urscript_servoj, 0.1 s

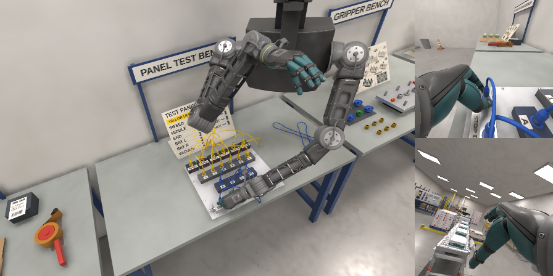R joints 59 12 -35 133 28 -82 47, 439 58 738, 47 60 -65, 63 28 72, 96, tips 15 -12 123, 21 106 124, 4 106 125, -13 107 122. L joints 36 -1 -86 50 79 -11 4, 417 -219 59, -27 -52 -81, -81 57 -10, 10, tips 20 -31 123, 15 -66 126, 6 -45 64, -10 -42 58. Torso joints 566. Base. Camera 1067 -33 1109, -70 -24 -68, -25 97 -9
servoj([1.0318, 0.2065, -0.6036, 2.3238, 0.4805, -1.4289, 0.8223]) # right
rq_move(0) # right
set_thumb([0.015, -0.012, 0.123]) # right
set_index([0.021, 0.106, 0.124]) # right
set_middle([0.004, 0.106, 0.125]) # right
set_ring([-0.013, 0.107, 0.122]) # right
servoj([0.6351, -0.0252, -1.4939, 0.8810, 1.3807, -0.1891, 0.0735]) # left
rq_move(228) # left
set_thumb([0.020, -0.031, 0.123]) # left
set_index([0.015, -0.066, 0.126]) # left
set_middle([0.006, -0.045, 0.064]) # left
set_ring([-0.010, -0.042, 0.058]) # left
set_torso([0.566])
set_base([0.000, 0.000, 0.0000])

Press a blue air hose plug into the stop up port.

rq_move(215) # left
set_thumb([0.017, -0.026, 0.124]) # left
set_index([0.015, -0.069, 0.125]) # left
set_middle([0.006, -0.044, 0.070]) # left
set_ring([-0.010, -0.042, 0.063]) # left
set_base([0.000, 0.000, 0.0001])
